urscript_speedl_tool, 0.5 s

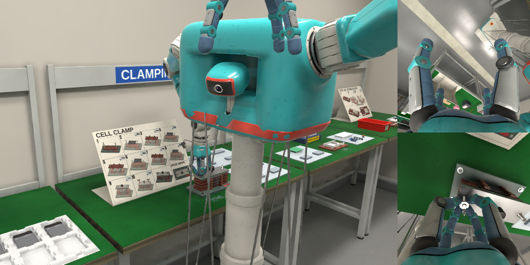R 18 524 1338, 0 100 0, 98 0 22, 11, tips 0 -13 123, 15 0 124, 0 11 123, -10 0 124. L 62 -1 458, 0 100 0, -67 0 75, 126, tips 0 73 123, 73 0 123, 0 -73 123, -73 0 123. Base. Camera 614, 0 25 97, 100 -2 0

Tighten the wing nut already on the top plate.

speedl(in_tool([0.000, -0.001, 0.000, -0.01, -0.01, 0.23]), a=5) # right
rq_move(255) # right
set_thumb([0.000, 0.000, 0.000]) # right
set_index([0.001, -0.002, 0.000]) # right
set_middle([0.000, 0.003, 0.001]) # right
set_ring([0.000, -0.002, 0.000]) # right
speedl(in_tool([0.000, 0.000, 0.000, 0.00, 0.00, 0.00]), a=5) # left
rq_move(0) # left
set_thumb([0.000, 0.000, 0.000]) # left
set_index([0.000, 0.000, 0.000]) # left
set_middle([0.000, 0.000, 0.000]) # left
set_ring([0.000, 0.000, 0.000]) # left
set_base([0.000, 0.000, 0.000])
